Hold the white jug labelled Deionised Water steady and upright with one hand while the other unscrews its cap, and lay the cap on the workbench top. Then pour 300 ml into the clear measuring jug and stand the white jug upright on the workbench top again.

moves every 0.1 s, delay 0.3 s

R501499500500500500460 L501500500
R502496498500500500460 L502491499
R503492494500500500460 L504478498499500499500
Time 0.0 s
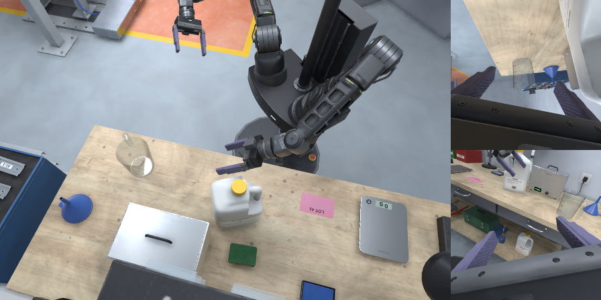C563 R465728486512531406412459475110e536707581 L499730360417555505475470408110e613653404

R505487490 L507465497498500498500
R507482488501500499460 L509456496498500498500
R509478484501500498460 L511452495497501497500
R510475479501501498460 L513452494496501496500
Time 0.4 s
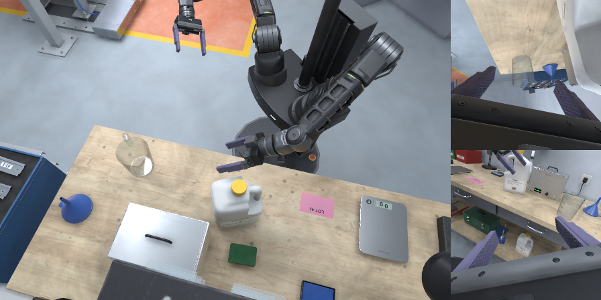C563 R466726484512531406412459475102e536706580 L500724359417556504474469409110e614653407

R513471472501501498464e500486494 L518460491495501495500
R517468465501500497500 L523471489493501493500
R520467459501500496500 L526483487491501492500
R521467456501501496500 L528493487491502492500
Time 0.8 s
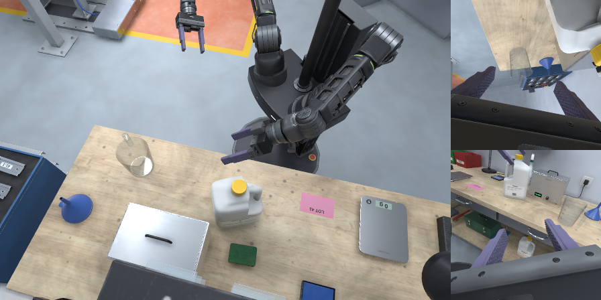C563 R470714474513533406411462475061e536698578 L506701356421561501471465411110e616652418

R522470454501501496500e494478487 L530500486491502491500
R523473453502501496500e492479485 L531502485491502490500
R523476452502501496500e491477482 L531503485492503489500
R524479450501501496500e491476479 L533505485492503489500
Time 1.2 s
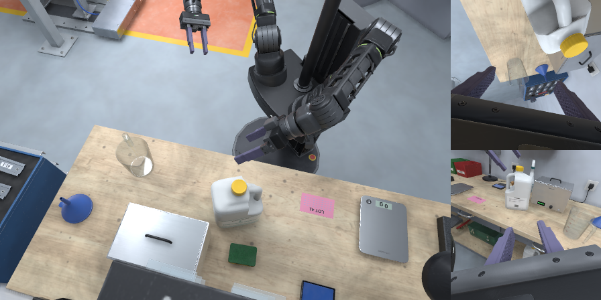C563 R478702458514534407409468475043e535690573 L516697351428569495465458416110e616652422

R524483448501501496500e491475476 L534508484491503489500
R524487448502502496500e491475473 L534511485491503488500
R524490447502502496500e491475470 L535515485491503487500
R525492447501501496500 L535520484492503487500
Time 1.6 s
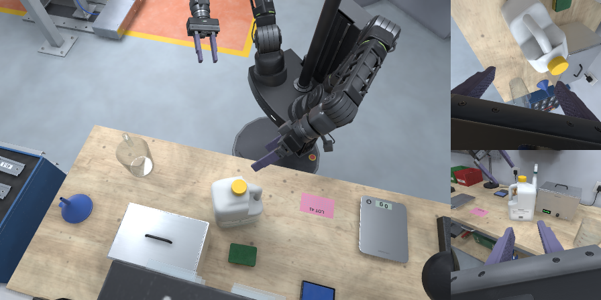C563 R489692433515537408406475474043e530676562 L532699344441579486454453425110e616652425

R525495447501501496500 L535522484492504487500
R524498447501502495500 L535521484492504487500e495500504
R524502448502502495500 L536521485493504487500
R524506448502502496500 L535521486494504487500
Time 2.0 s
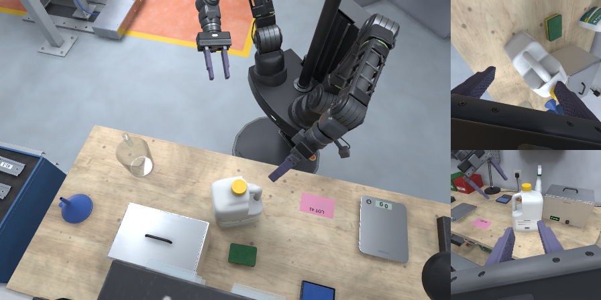C563 R499689412516539409405482475043e527668551 L545706337454586479443453433110e616652426

R524511448501502496500 L535521486494504487500
R523515450501502496500 L534521485494504487500
R521520452501502497500 L533520486494504487500
R521523453501501497500 L532518487495503487500
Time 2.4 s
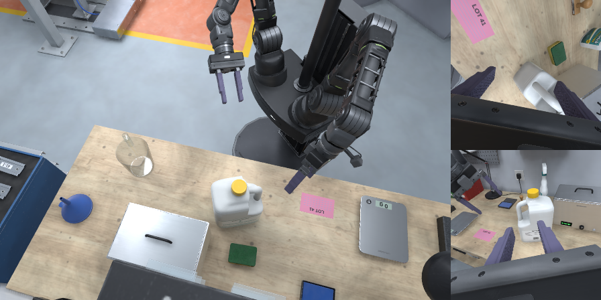C563 R510691389517541411403490477043e529657530 L561716330469591473430459442110e615652427

R519526457501501496500 L530516489496503488500
R516528463501502497500e513502455 L525514490496503490500
R512525471501502498500 L520512493497502492500
R509521479 L515508495498502494500
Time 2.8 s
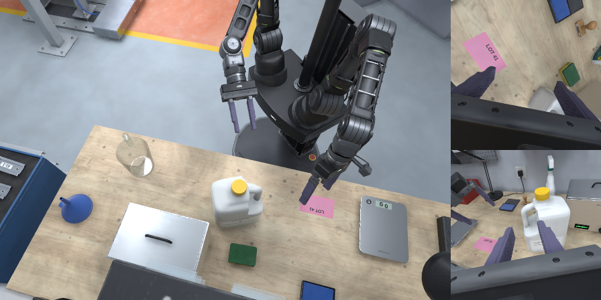C563 R519700367518543412403496478043e537651506 L575725324485593466420469450110e613652426

R505514488499500499500 L509504498
R501505496
hold
L500499501
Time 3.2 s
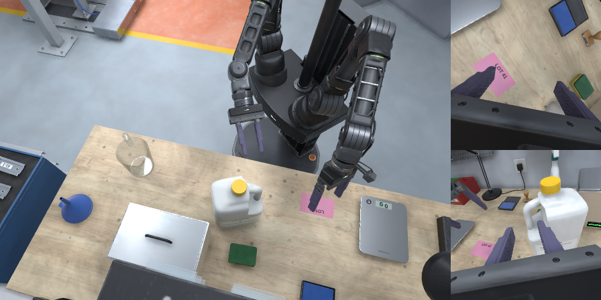C563 R525712354518544412402500480043e541653488 L583730320493593463415476454110e612651425

hold
hold
hold
R499497503 L500498503
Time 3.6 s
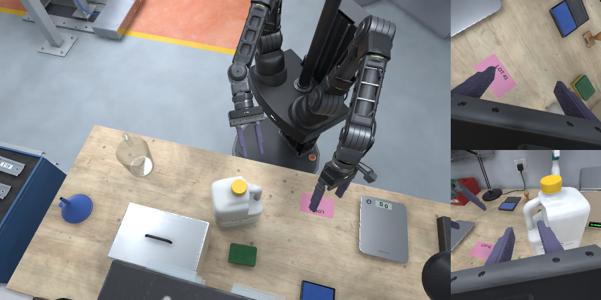C563 R525712354519544412402500479043e541653488 L584730320493593463415476454110e612651425

hold
hold
hold
R501505494
R502511487
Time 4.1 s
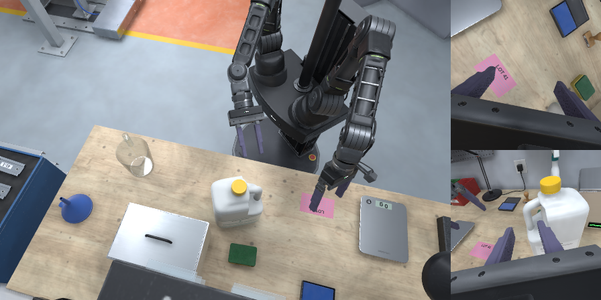C563 R525712354518544412402500480043e541653489 L584730320493593463415476454110e612651425

R503517480
R505520475 L500499501500500499500
R505521471
R506519469e506515466
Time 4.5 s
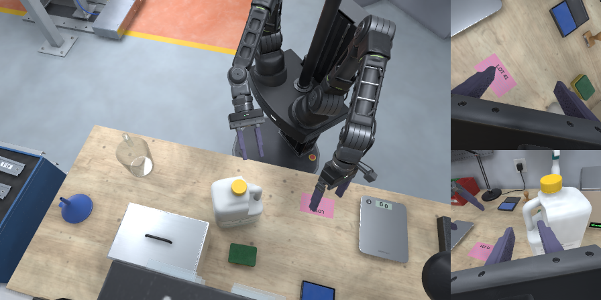C563 R525715350519544412402500479043e541655482 L584730320493593463415476454110e612651425

R506518469
R507515471
R506512476
R504509481
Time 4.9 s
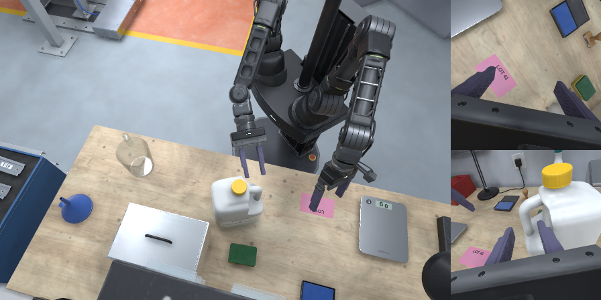C563 R527724338519544412402500479043e542660471 L583730320494593463415476454110e612651425

R504507484
R503505487
R502502493
R501500499
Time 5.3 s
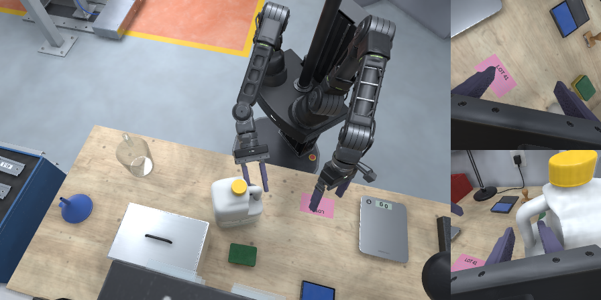C563 R529730327519544412402500479043e543666460 L583730320494593463415476454110e612651425

hold
R500499502500500500460
R500499501500500500460
R501498501500500500460
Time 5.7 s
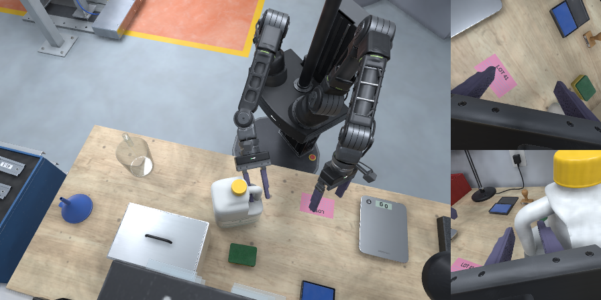C563 R530732323519544412402500479043e543669457 L583730320494593463415476454110e612651425

R501499502500500500461
R500499502
hold
hold
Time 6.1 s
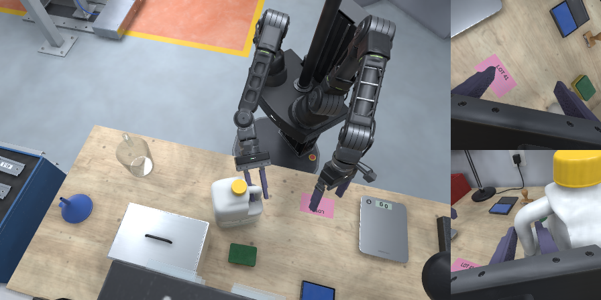C563 R530732323519544412402500479030e543669457 L583730320494593463415476454110e612651425

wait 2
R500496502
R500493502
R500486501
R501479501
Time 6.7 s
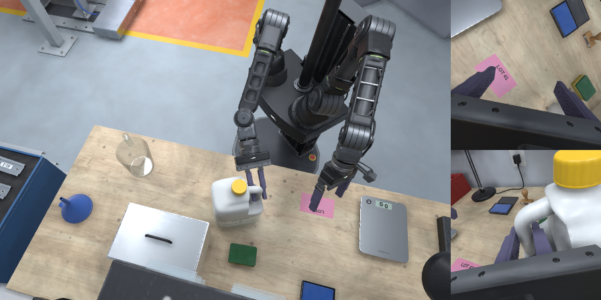C563 R530731323518544412402500479024e543669457 L583730320494593463415476454110e612651425

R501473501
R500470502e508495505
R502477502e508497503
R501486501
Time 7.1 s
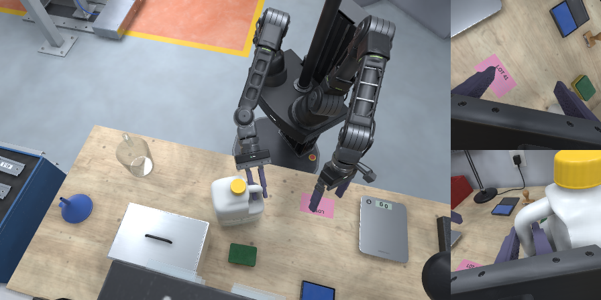C563 R530726323519545412402502480027e544668458 L583730320494593463414476454110e612651425

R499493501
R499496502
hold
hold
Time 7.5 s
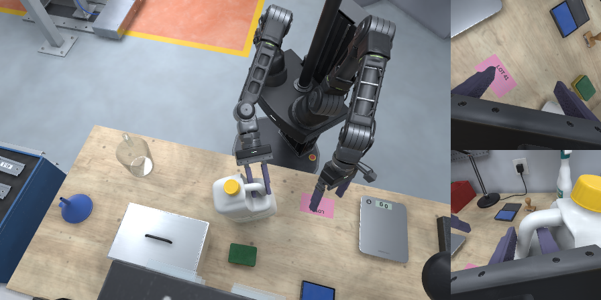C563 R530720323520544412402502479036e545667459 L584730320494593463415476454110e612651425

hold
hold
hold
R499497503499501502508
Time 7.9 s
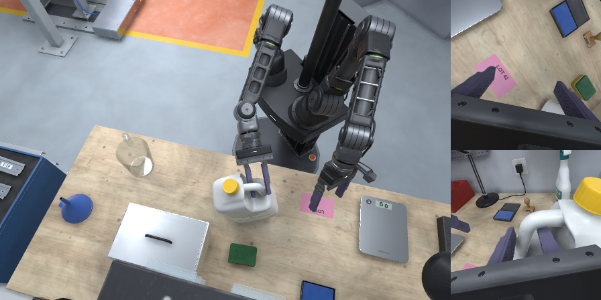C563 R530720323519544412402501479038e546667459 L583730320494593463414476454110e612651425

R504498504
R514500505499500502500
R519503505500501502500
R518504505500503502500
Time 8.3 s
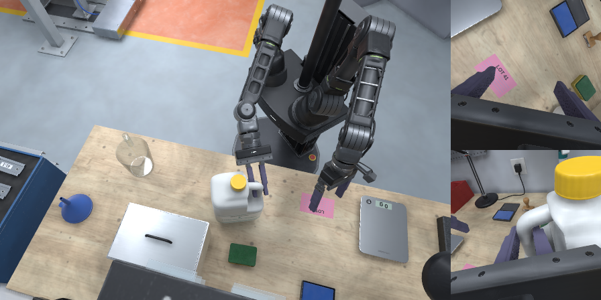C563 R529720323517544412402501481024e546667459 L583730320494593463414476454110e612651425

R522504505
R521505505499502502500
R518510504500503501500
R517511504500503501500
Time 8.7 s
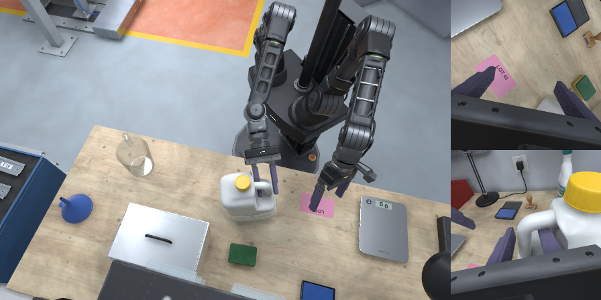C563 R538722324516544412401501483042e548665461 L584730320494593463415476454110e612651425

R515512504500502501500
R514512503500502500500
R511514503501501500500
R508513502
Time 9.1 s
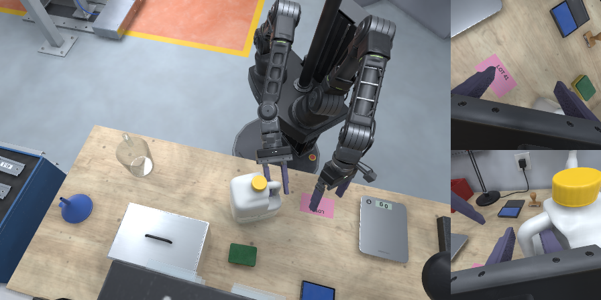C563 R546726325512544411401500487042e552664463 L584730320494593463415476454110e612651425

L500499501
R502504502
hold
hold
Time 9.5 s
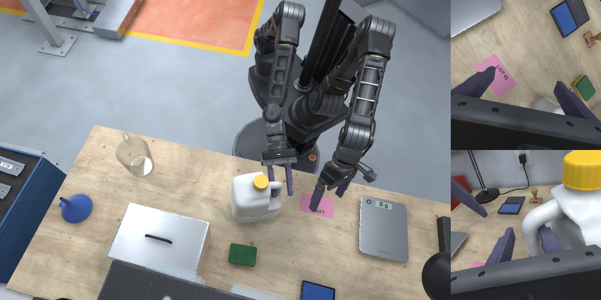C563 R549731325510544411401500489043e556665462 L584730320494593463415476454110e612651425

R499500503500498500500
R496500505500496500500
R493500506500495499500
R494500505500496499500
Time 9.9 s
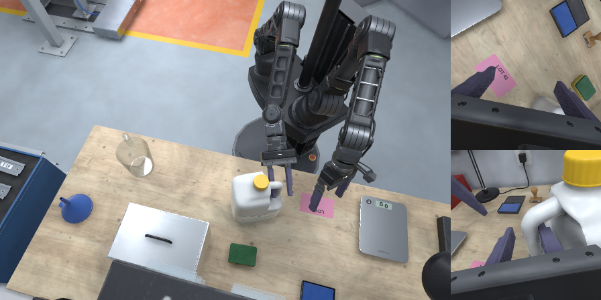C563 R549731326511544411401499487042e555665462 L583730320494593463415476454110e612651425

R496499504500497500500
hold
hold
R500500501500500500460
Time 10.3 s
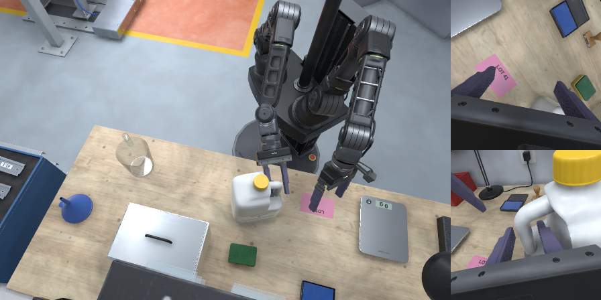C563 R547732327516544412402500482042e552665462 L583730320494593463415476454110e612651425

R500500501500500500460
R500499501500500500460
hold
R500499502500501500462
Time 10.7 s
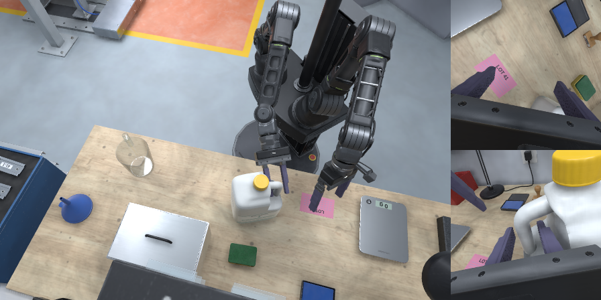C563 R547732327517544412402500481042e551665462 L583730320494593463415476454110e612651425

hold
hold
hold
hold
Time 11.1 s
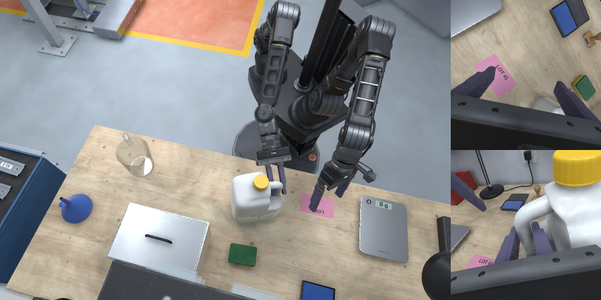C563 R547732327516544412402500482024e552665462 L583730320494593463415476454110e612651425

hold
R500499501
R500496501
R500492501
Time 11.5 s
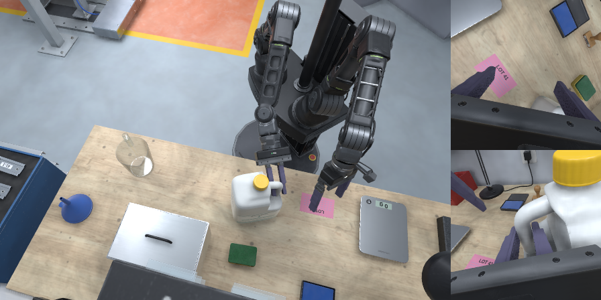C563 R547732327516544412402500482024e552665462 L583730320494593463415476454110e612651425

R500486501e501497504
R501479502e502496506
R501473501e502495507
R500470501497499503500e502495507
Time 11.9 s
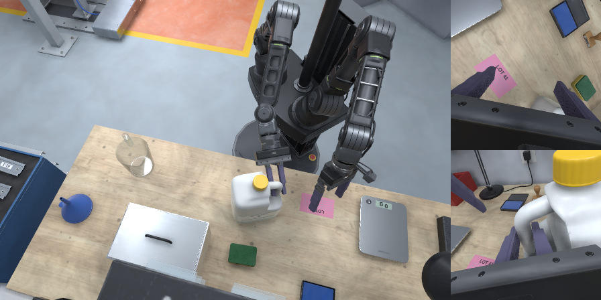C563 R546731327517546413402502482024e551664463 L583730320494593463414476454110e612651425

R500476501
R500483501
R500489501
hold
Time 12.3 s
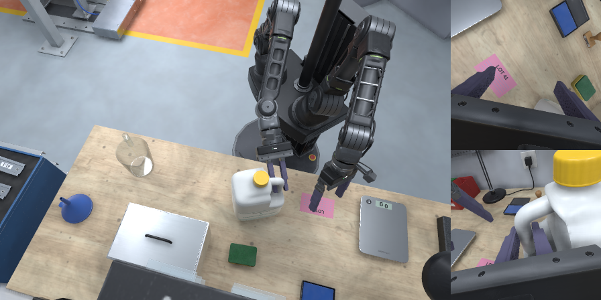C563 R547721327518545412402503482024e552663465 L583730320494593463415476454110e612651425

hold
hold
R499496503499500504500 L496500508500507498460
R497495504 L491500514500514495500
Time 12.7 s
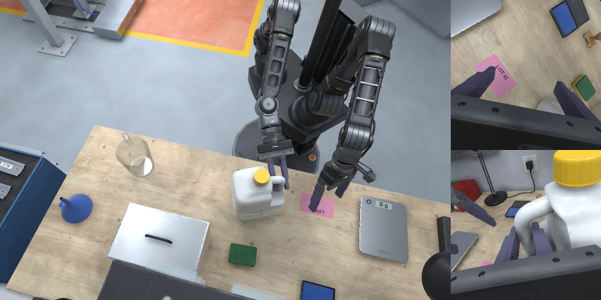C563 R547720327518544412402502481024e552662466 L583730320494593463415476454110e612651425

R490492509498499504500 L487499517500520492500
R482490514 L486499519500523491500
R472488522499498503500 L485500520500524491500
R467486528499496503500 L485500521500524491500
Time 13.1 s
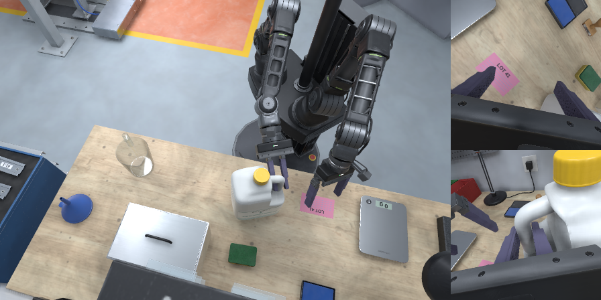C563 R545719329518544412402501481024e551661467 L580730325494593465406483471110e614652427

R462487533498496503500 L484501521501525491500
R463489537499496503500e483492521 L484500521501526490500
R465490540499495502500e485492522 L483501522501527490500
R468490542498495503500 L483500523501527491500
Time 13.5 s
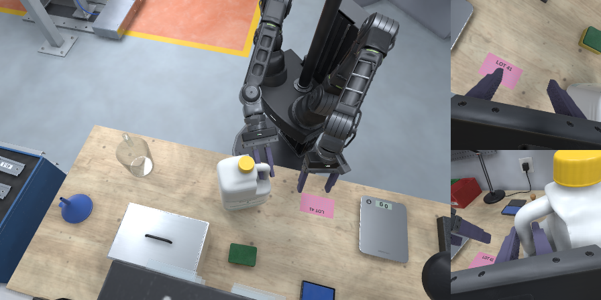C563 R533715338521544413403500477024e546659472 L574730332494594466400495503079e616652429

R471489544498496503500 L482500524501528491500
R474490547499496503500 L482501525501530491500
R478491548498495502500 L481501525501531491500
R480494550498495502500 L481501525501531490500e503501493
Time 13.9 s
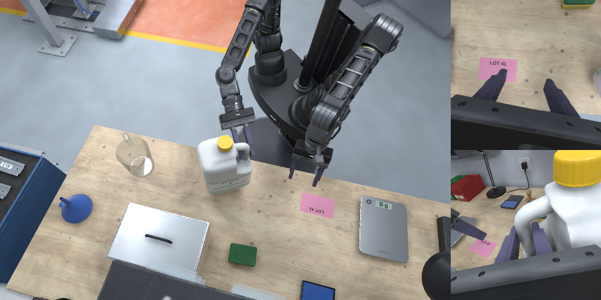C563 R518712355526545414404500471024e538655483 L566731341495595470410509543070e620653429

R484496551498495502500 L480501526501533490500e502500492
R487496552498494502500 L479501528502535490500
R492497553498494502500 L478501529502537490500
R494498554498495502500 L477501530502538491500
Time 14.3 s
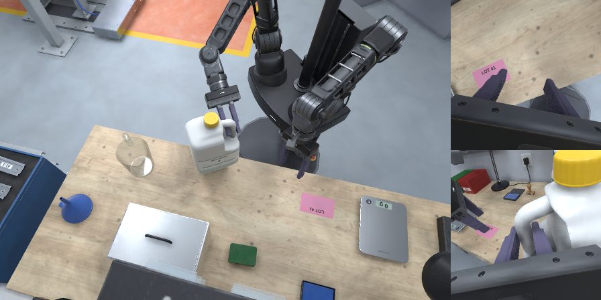C563 R508711376531545416406501466024e533653498 L558732352496596473443520579070e623654427

R499498553497494502500 L476501531502539491500
R501500551497494502500 L476501531502541491500
R504503547498495502500 L475501531502542491500
R507507544498495502500 L476501531502541491500
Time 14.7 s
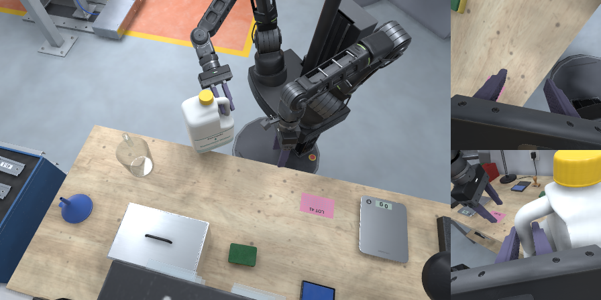C563 R504711400536545418409501460024e530653516 L547733365496597477498523597070e624654421

R509515538498495502500e499512529 L479502529502538492500
R508525531498496502500e499509519 L481501526502535494500
R507535524e499504505 L484501521502528496500
R506543519499498502500e497498490 L486501517501522497500
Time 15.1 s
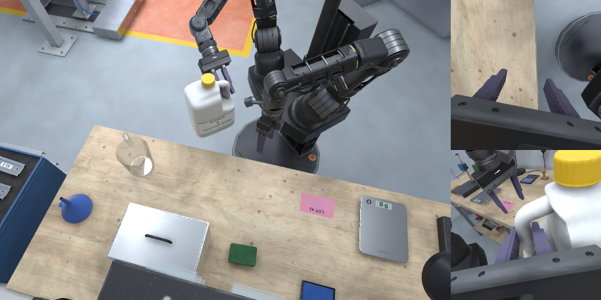C563 R506714420542545421411501454024e529657533 L537733378498598482559516579070e620653411

R506548515e495493473 L487501516501520497500
R505550512501499503500e495489455 L488501517501521497500
R504551511501499503500e491490438 L486500519502524497500
R504553511e486497425 L484500521502527496500
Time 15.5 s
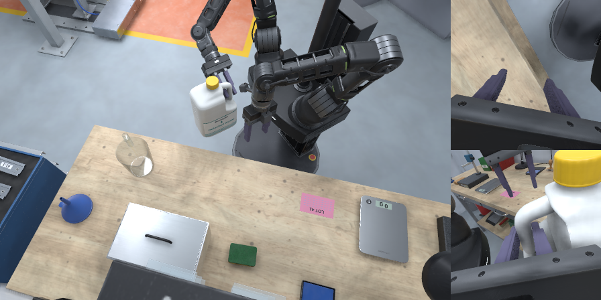C563 R508731429545542421413500450024e529658535 L529734387498599484587510549070e615653406

R502552510e475510440 L482501523502533496500
R502544508501499503500e470517465 L479501528502538496500
R502535507e472517483 L477501531502540495500
R502524505e479513494 L476501532503542495500
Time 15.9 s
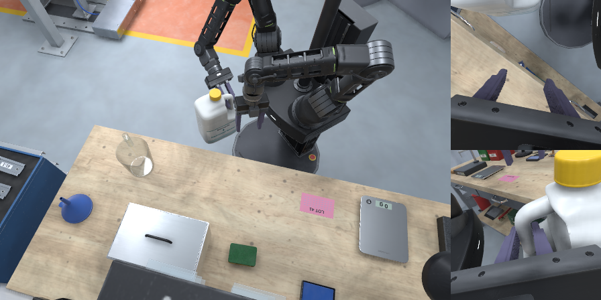C563 R510754433545543422414500450024e524654507 L522734396498599487599503512070e608653401

R501512503e488508502 L476501532503543496500
R500503502e494504506 L476501532503543497500
Re497501506 L476502532504543498500
Re498501504 L476502531504542498500
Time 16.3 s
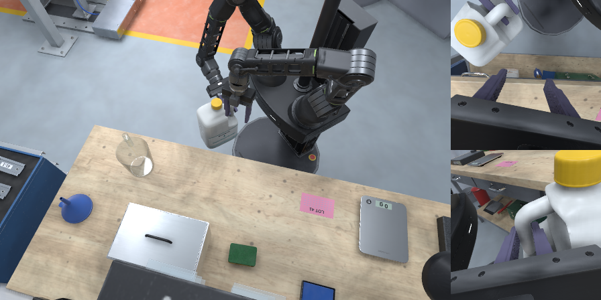C563 R511769435546544423414501449024e512661495 L512735409500600492587496451070e595655395

R501497500499500502500e499502503 L478501529503540499500e468512499
Re499501503 L480501527503537500500e473509504
R500497501498500503500 L484500522502530500500e479506507
R500497501 L488500516502521500500e485503508
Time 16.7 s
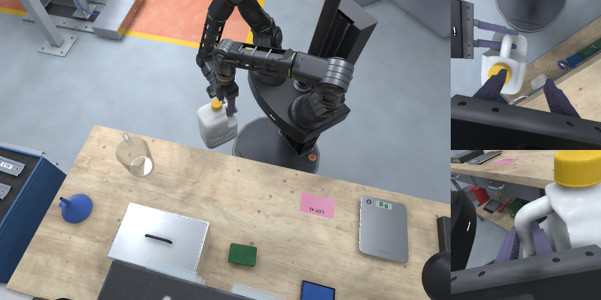C563 R511770436546544423414501449024e510661496 L501736423501600497539497408070e580659391

L494500509501511500500e493501505
hold
hold
R500497500498500502500
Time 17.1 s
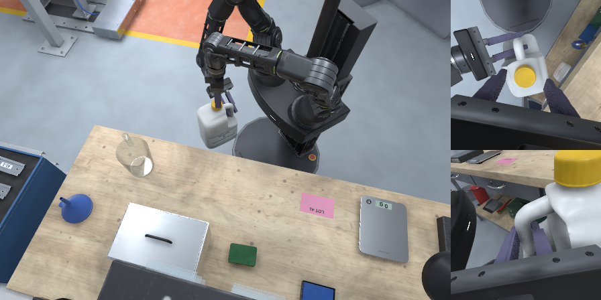C563 R511770436546544423414500449024e510661496 L494737432501600499499499400070e569662394

hold
hold
R501497501
hold
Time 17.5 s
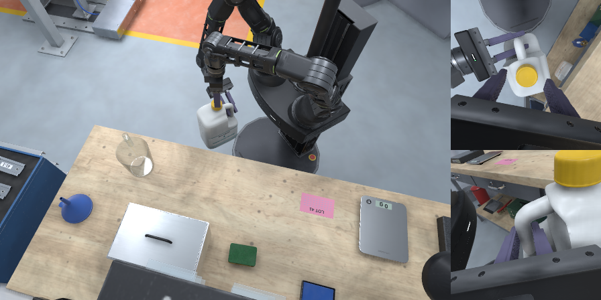C563 R511770436546544423414500449024e510662496 L494737432501600499499499400070e569662394

L502499500
L503499499
hold
hold
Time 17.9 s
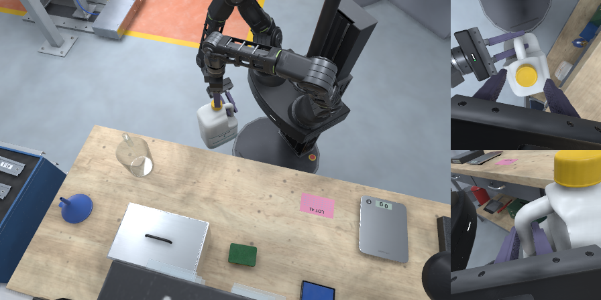C563 R511770436546544423414500449024e510662496 L494737432501600500499500400070e569662394

hold
L501506501500500500496
L501512501
L500516500
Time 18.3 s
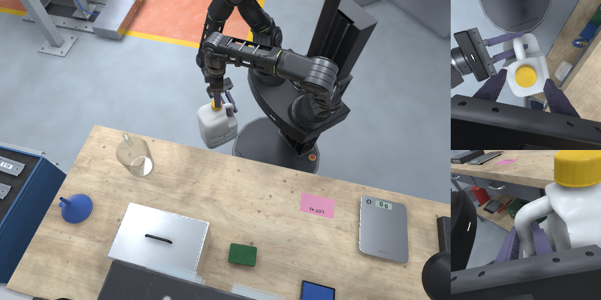C563 R511770436546544423414500449024e510662496 L494736431501600500499500400070e570662394

L500517500500500501506
L501516500
L501514500
L501508500
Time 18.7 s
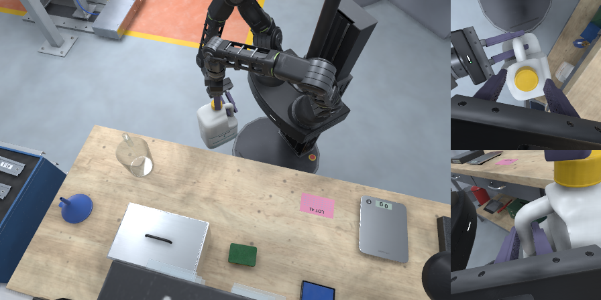C563 R511770436546544423414500449024e510662496 L494743432501600500499500400066e568663394

hold
hold
hold
hold
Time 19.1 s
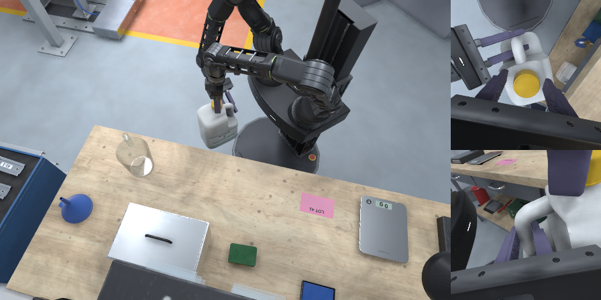C563 R511770436546544423414500449024e510662496 L494747431500600499499499400066e568663393

L499498499501500500494
L496497498501500500460
L497498498500500500460
L500499499500500500460
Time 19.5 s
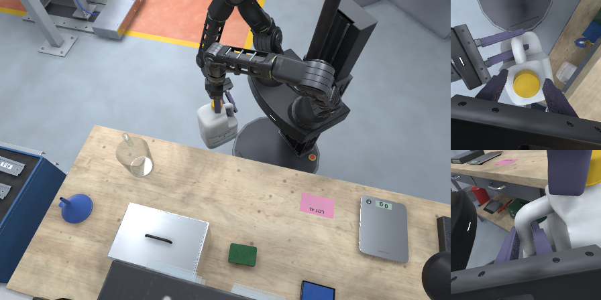C563 R511770436546544423414500449024e510662496 L494747431500600500499500400066e568663393

L502499500500500501460
L502499500500500501460
L501499500500500500460
L501500500500498500490
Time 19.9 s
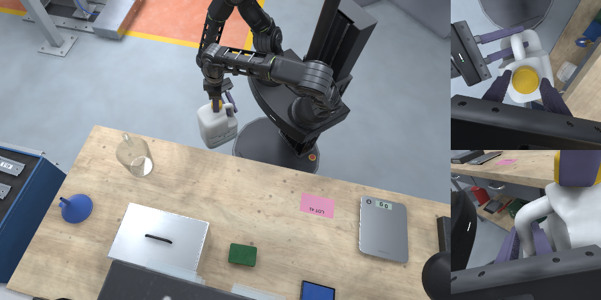C563 R511770436546544423414500449024e510662496 L492747431500600500499500400050e567664393

L501500500500491500490
L501499500500482500490
L501498501500471501500
R501496499496502502500 L500498502502461502500
